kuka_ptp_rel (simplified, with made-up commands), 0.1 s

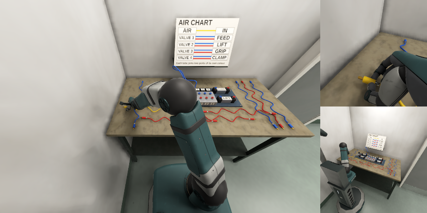R joints -38 31 108 -7 48, 539 414 870, -2 56 -83, 100 2 -1, 1, tips 17 34 107, 19 55 109, 6 44 63. Torso joints 524. Base. Head 0 49. Camera 18 172 1473, 66 0 -75, -1 -100 0

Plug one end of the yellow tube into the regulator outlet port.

PTP_REL {A1 0.01, A2 -0.79, A3 -0.15, A4 0.93, A5 0.00}
GRIP(0.0)
SET_thumb({thumb_x -0.1, thumb_y -3.0, thumb_z 2.0})
SET_index({index_x -1.0, index_y 3.0, index_z 2.0})
